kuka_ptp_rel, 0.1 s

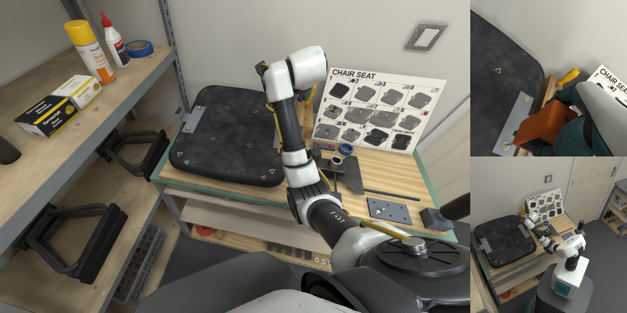R joints 35 17 108 -6 -110 27, 509 -375 272, 2 -3 -100, 80 -60 3, 36, tips 15 19 124, 24 70 125, 7 71 125, -10 43 55, -22 42 51. Torso joints 381. Base. Head -20 50. Camera 73 -30 677, 59 -22 -78, -34 -94 0

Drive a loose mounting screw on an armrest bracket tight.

PTP_REL {A1 1.13, A2 0.08, A3 0.37, A4 0.55, A5 -1.16, A6 -0.98}
GRIP(20.9)
